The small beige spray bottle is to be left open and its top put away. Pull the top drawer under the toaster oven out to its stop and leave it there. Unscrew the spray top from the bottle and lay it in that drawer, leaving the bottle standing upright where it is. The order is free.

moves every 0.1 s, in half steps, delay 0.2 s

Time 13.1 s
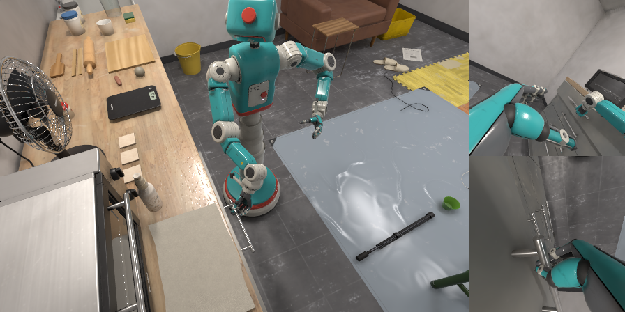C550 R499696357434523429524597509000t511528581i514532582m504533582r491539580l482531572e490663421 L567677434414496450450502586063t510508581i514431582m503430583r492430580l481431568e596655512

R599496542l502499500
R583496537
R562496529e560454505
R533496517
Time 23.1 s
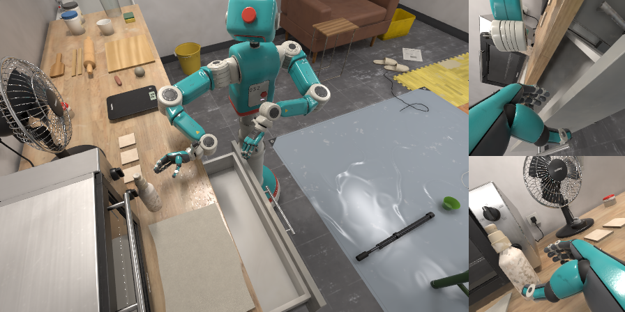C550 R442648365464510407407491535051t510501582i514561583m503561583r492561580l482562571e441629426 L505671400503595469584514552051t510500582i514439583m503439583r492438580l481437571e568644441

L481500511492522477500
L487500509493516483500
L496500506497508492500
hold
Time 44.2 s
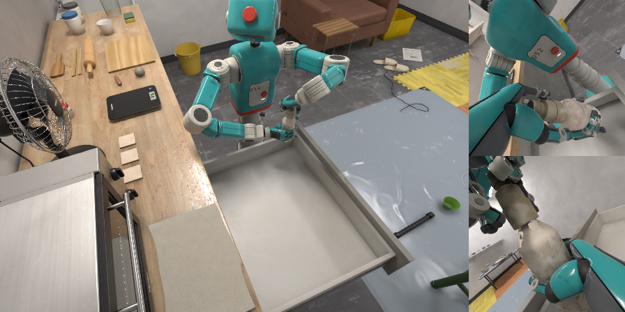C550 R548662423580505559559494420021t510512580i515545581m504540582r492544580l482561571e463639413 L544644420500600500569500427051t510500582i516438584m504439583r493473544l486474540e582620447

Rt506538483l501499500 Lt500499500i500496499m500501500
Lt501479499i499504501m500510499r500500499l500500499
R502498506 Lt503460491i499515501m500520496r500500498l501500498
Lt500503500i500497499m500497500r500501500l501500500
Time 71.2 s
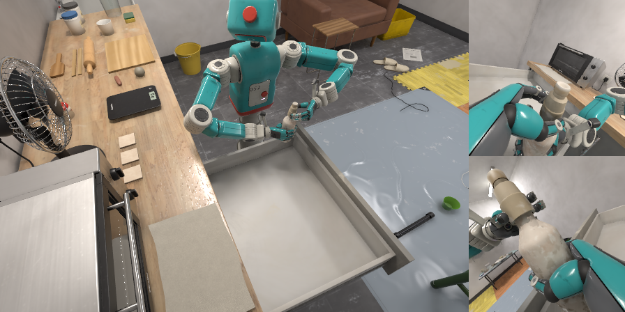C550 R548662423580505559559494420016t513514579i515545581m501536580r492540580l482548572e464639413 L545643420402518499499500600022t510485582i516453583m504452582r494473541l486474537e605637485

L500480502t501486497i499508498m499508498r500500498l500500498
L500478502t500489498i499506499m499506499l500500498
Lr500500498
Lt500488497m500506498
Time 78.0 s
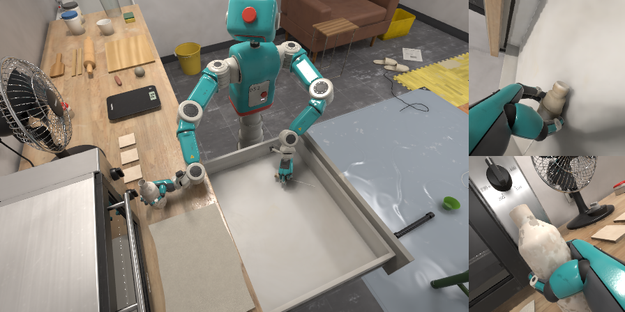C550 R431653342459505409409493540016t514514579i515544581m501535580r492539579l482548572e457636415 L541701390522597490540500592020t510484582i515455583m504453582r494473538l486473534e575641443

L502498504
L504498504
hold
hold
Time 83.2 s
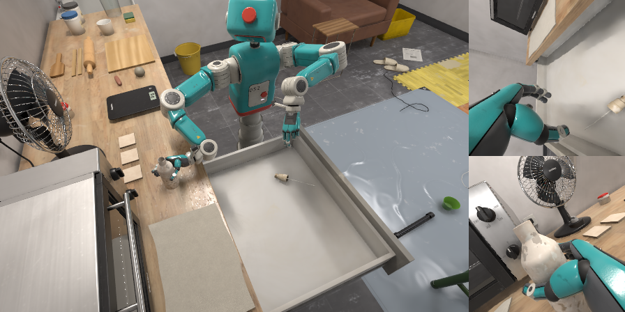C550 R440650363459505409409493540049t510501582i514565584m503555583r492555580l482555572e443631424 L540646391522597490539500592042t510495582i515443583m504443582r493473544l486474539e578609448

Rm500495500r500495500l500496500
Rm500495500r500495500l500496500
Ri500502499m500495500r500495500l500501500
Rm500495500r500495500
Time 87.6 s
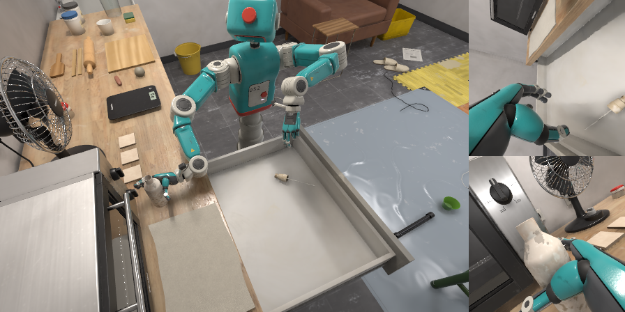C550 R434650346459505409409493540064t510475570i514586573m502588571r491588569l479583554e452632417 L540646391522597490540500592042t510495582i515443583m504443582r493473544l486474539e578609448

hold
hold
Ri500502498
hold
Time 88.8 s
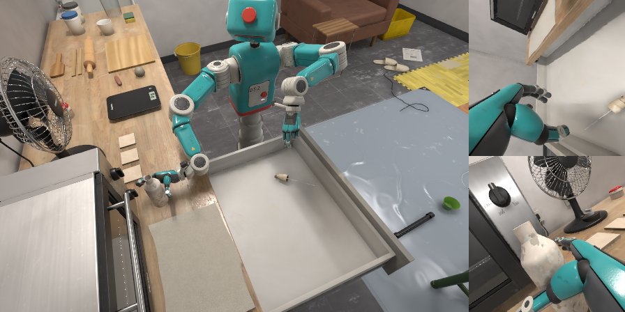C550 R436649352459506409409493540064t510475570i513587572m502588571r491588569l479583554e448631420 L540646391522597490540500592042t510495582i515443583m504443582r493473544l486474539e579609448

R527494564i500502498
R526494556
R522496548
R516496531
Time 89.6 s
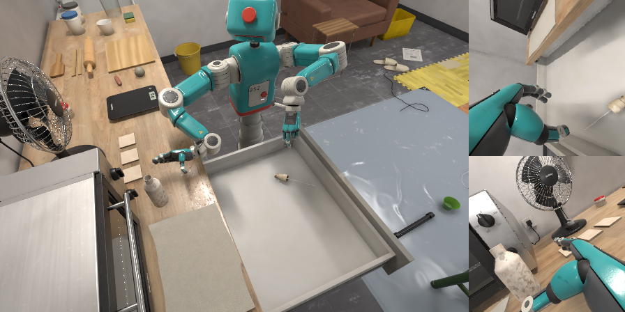C550 R443648368459505409409493540064t510475570i514586572m502588571r491588569l479583554e441631426 L540646391522597490540500592042t510495582i515443583m504443582r493473544l486474539e578609448

hold
Ri500502498
hold
hold
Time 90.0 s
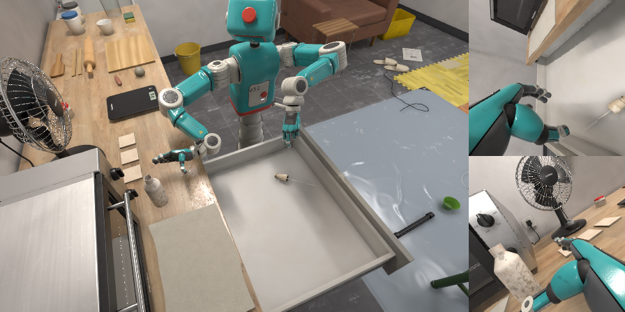C550 R443648368459505409409493540064t510475570i514586572m502588571r491588569l479583554e441631426 L540646391522597490540500592042t510495582i515443583m504443582r493473544l486474539e578609448

hold
hold
hold
hold
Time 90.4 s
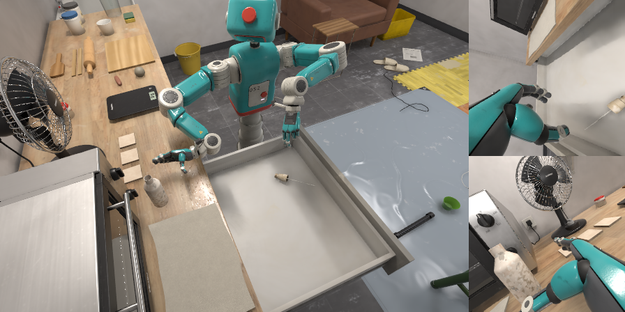C550 R443648368459505409409493540064t510475570i514586572m502588571r491588569l479583554e441631426 L540646391522597490540500592042t510495582i515443583m504443582r493473544l486474539e578609448

hold
hold
hold
Ri500501498
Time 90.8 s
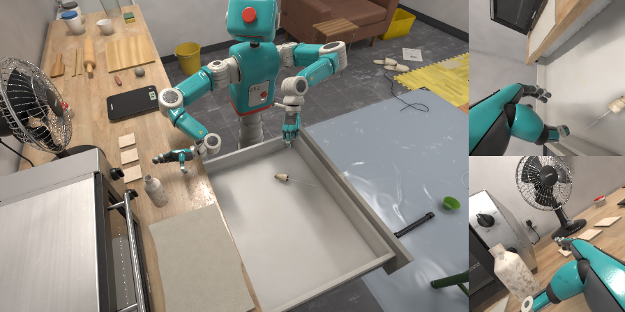C550 R443648368459505409409493540064t510475570i514587572m502588571r491588569l479583554e441631426 L540646391522597490540500592042t510495582i515443583m504443582r493473544l486474539e578609448

Ri500502498
hold
Ri500501498
Ri500501498
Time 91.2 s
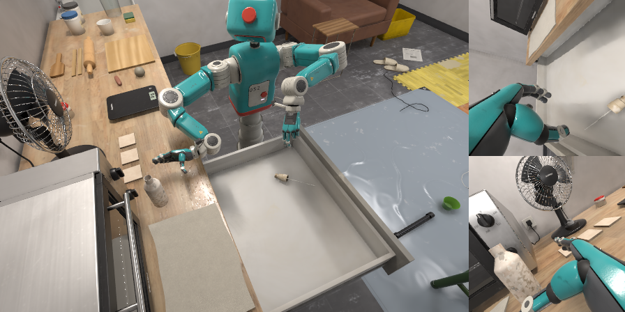C550 R443648368459505409409493540064t510475570i513587572m502588571r491588569l479583554e441631426 L540646391522597490540500592042t510495582i515443583m504443582r493473544l486474539e578609448

Ri500501498
Ri501502498
hold
hold
Ri500502497
Ri500502497
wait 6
Ri500502497
Ri500501498
Ri500501498
Ri500501498
done
